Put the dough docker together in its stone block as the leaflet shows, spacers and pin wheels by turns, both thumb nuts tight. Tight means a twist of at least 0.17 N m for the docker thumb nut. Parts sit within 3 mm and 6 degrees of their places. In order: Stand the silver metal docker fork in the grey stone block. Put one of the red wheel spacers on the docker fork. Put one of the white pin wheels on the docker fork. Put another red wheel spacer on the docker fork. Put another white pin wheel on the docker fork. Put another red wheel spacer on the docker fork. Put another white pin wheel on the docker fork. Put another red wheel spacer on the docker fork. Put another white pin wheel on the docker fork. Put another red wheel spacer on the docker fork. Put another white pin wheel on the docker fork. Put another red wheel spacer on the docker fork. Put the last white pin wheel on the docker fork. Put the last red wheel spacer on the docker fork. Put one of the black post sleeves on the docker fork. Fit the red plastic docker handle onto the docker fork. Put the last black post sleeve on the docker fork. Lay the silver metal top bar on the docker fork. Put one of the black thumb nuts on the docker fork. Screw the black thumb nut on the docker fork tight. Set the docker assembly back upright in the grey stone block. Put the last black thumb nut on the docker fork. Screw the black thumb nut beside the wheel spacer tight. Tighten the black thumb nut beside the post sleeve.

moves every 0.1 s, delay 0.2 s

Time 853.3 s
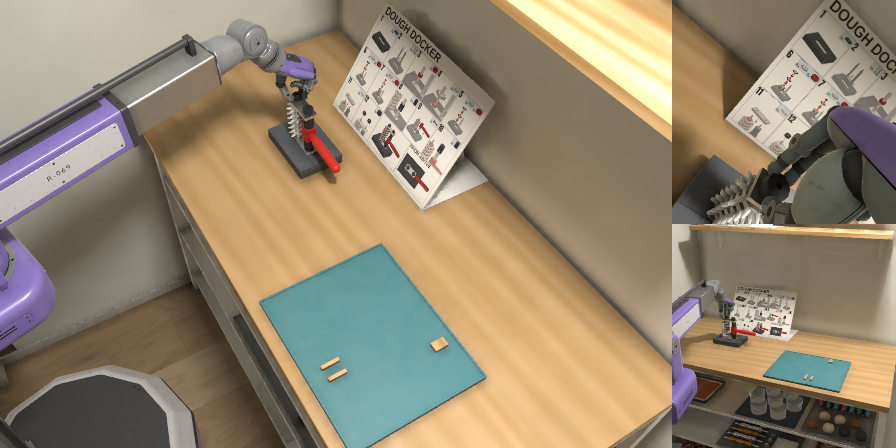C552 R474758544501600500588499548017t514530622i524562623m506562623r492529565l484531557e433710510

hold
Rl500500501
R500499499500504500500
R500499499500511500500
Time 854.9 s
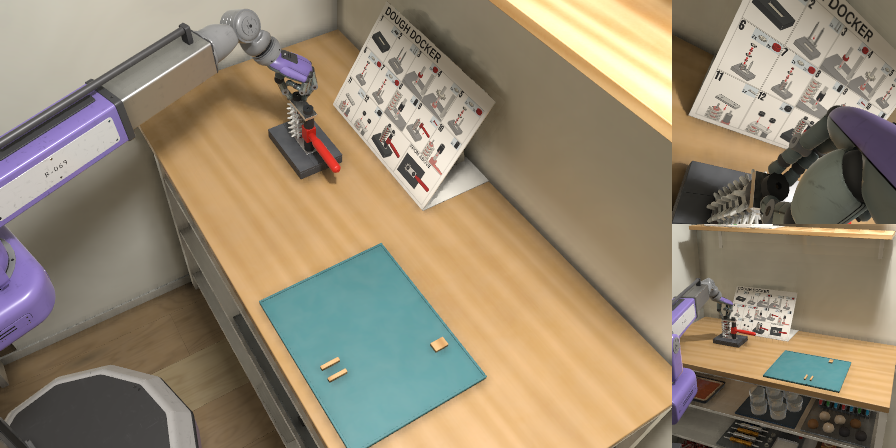C552 R474758544500600499600500510017t515530622i524562623m506562623r492529565l483531557e430709519

R499499499500517499500
R500499499500513500500
hold
R500499499500502500500
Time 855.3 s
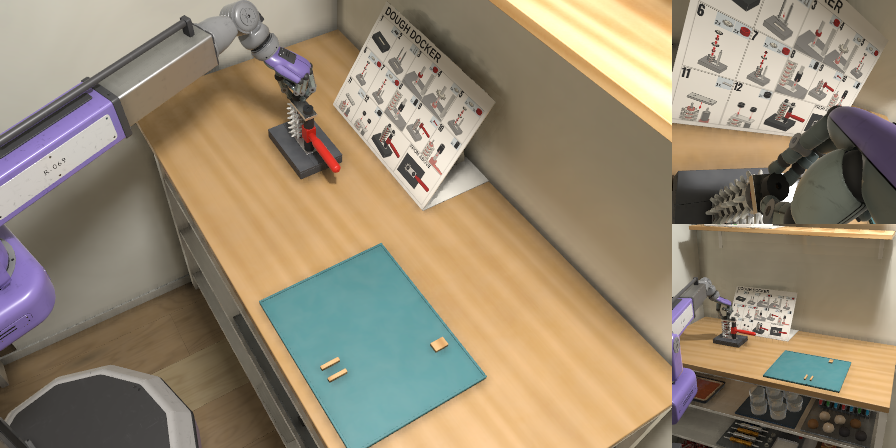C552 R474758544500600499599500484017t515530622i524562623m506562623r492529565l483531557e429709526

hold
hold
R500499499500507500500
R500499499500515500500
R500499499500519500500
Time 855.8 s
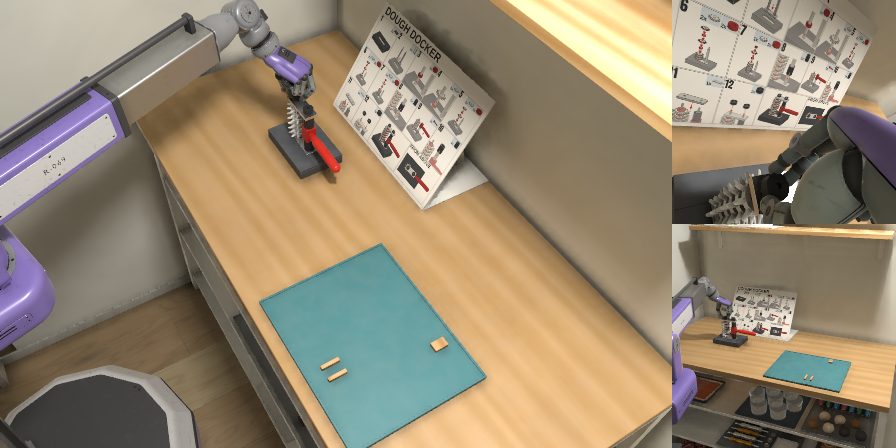C552 R474758544500600499598500478017t515530622i524562623m506562623r492529565l483531557e430709527

R500499499500520500500
R500499499500516500500
R500499499500512500500
R500499499500507500500
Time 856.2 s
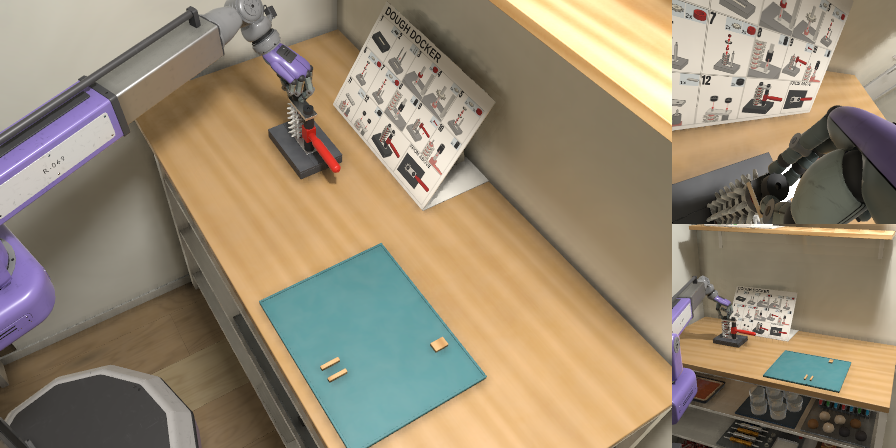C552 R474758544500600499590500456017t515530622i524562623m506562623r492529565l483531557e432709533

Rt501513496m499493497l501500500
hold
hold
R500499499500507500500
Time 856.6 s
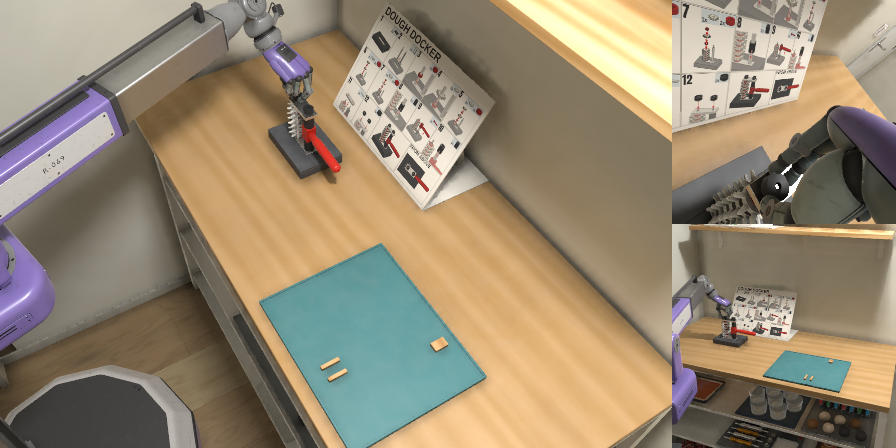C552 R474758544500600499584500446017t515530622i524562623m506562623r492529564l483531557e433709536

R500499499500514500500t501509497i500495499m501496498
R500499499500518500500l500500501
R500499498500517500500t502510497i499495499m500494498
R500499499500514500500t503511497i499494499
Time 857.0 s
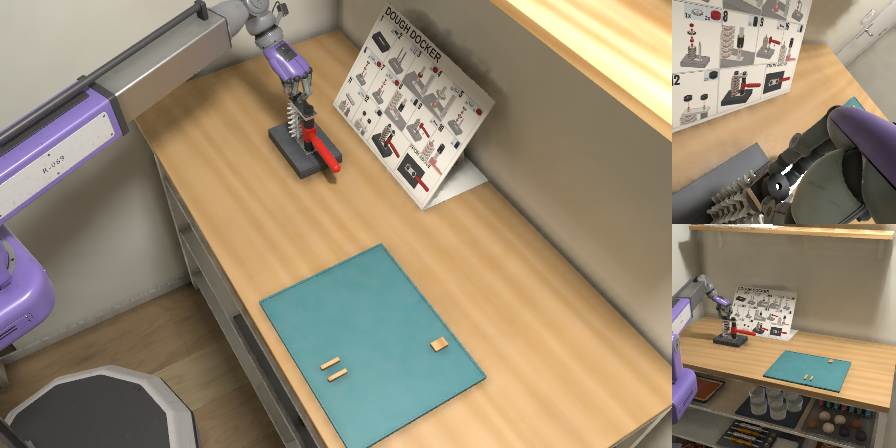C552 R474758544500600499577500436017t514530622i524562623m506562623r492529564l483531556e434709539

R500499499500510500500t503513496m499492497
R500499499500506500500t503509498i499496499m500495498
hold
hold
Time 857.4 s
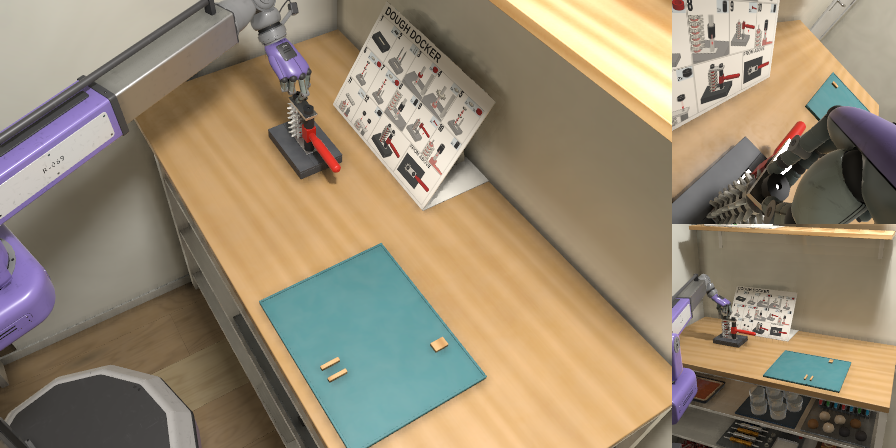C552 R474758544500600499564500423017t514530622i524562623m506562623r492529564l483531557e438709543

R500499498500507501500
R500499498500513500500
R500499499500513500500t503510497i499496499
R499499499500509500500t504511497m500494498
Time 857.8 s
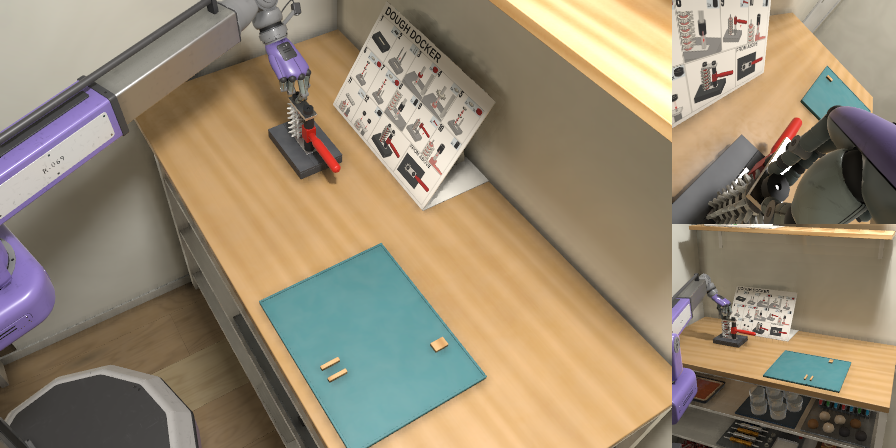C552 R474758544499600499559500419018t514529622i524562623m506562623r492529564l483531557e439709544

R499499499500505500500t504512497i499495499
Rt503510497i499496499m500495498
Ri499495499m499494498
Rt503511497i499494499
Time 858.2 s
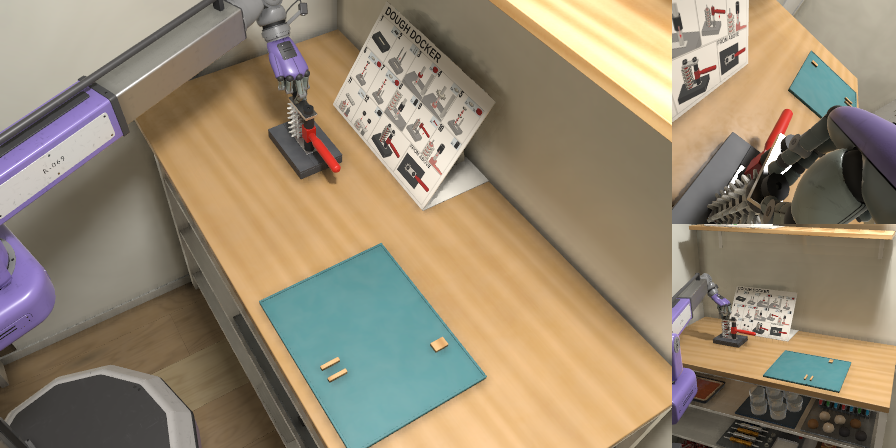C552 R474758544500600499549500413017t515530622i524562623m507562623r492529564l483531557e441709547

Rt503512496i499493498m499493497
Rt502506498i499497499m500496498r500500499
Rt500499500i500501500m501500500r500500501
Rm501501500r499500500
Ri500501500m500501500r500500499
Rt500499500i500501500m500501500r500500499
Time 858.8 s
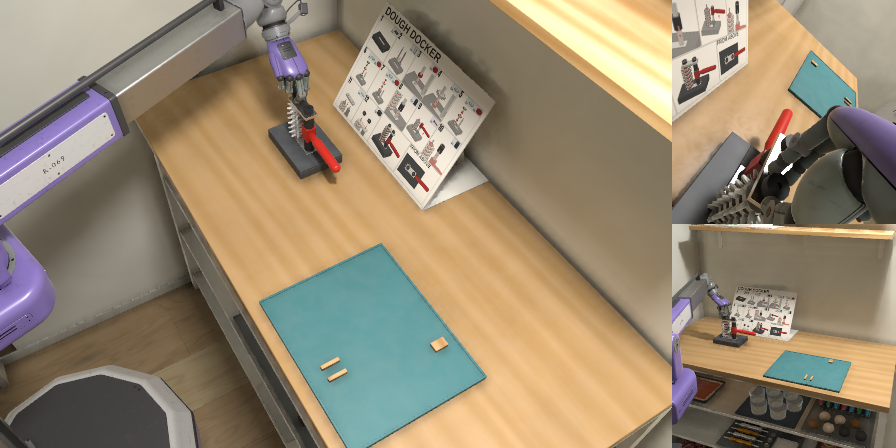C552 R474758544499600499549499413019t514529622i524563623m506563623r492529565l483531557e441709547

Ri500502500m500501500
Rt500495500i500505500m500506500r500500501
Rt501494500i500506500m500510499r500500503l500500502
Rt501496500m500506499r499502509l500500509
Rt501499500i500503500m500502500l500500506
Rt500501500r499501506l499501509
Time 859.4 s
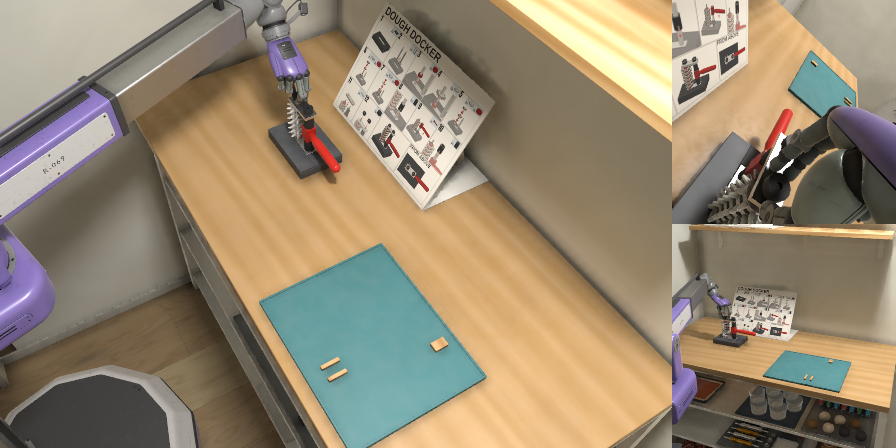C552 R474758544499600499549499413029t514524622i524568623m506570623r492529566l483531557e441709547

Rr500501504
Rr500501503l500501505
Rr500501503
Rl500501502
